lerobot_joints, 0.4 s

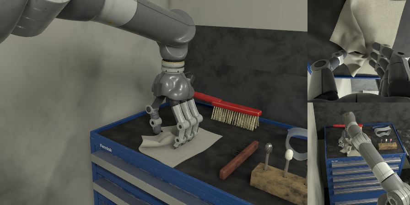R joints 59 69 -41 47 14 88 68, 268 -717 988, 2 0 -100, -100 4 -2, 70, tips 0 -48 176, 30 46 178, 0 46 178, -30 46 178. Torso joints 843. Camera -162 -140 1321, 61 -72 -32, -76 -65 1
{"j1.pos": 58.9, "j2.pos": 68.6, "j3.pos": -40.7, "j4.pos": 47.3, "j5.pos": 14.1, "j6.pos": 88.3, "j7.pos": 67.6, "grip.pos": 46, "thumb_x.pos": 0.0, "thumb_y.pos": -47.7, "thumb_z.pos": 176.2, "index_x.pos": 30.3, "index_y.pos": 45.8, "index_z.pos": 178.3, "middle_x.pos": 0.0, "middle_y.pos": 45.9, "middle_z.pos": 178.1, "ring_x.pos": -30.3, "ring_y.pos": 45.7, "ring_z.pos": 178.3, "t1.pos": 843.4}

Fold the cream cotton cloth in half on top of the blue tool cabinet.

{"j1.pos": 59.3, "j2.pos": 67.7, "j3.pos": -40.2, "j4.pos": 49.0, "j5.pos": 14.9, "j6.pos": 87.3, "j7.pos": 66.5, "grip.pos": 41, "thumb_x.pos": 0.0, "thumb_y.pos": -41.9, "thumb_z.pos": 175.2, "index_x.pos": 30.3, "index_y.pos": 41.2, "index_z.pos": 177.4, "middle_x.pos": 0.0, "middle_y.pos": 42.4, "middle_z.pos": 177.1, "ring_x.pos": -30.3, "ring_y.pos": 42.2, "ring_z.pos": 177.3, "t1.pos": 843.4}
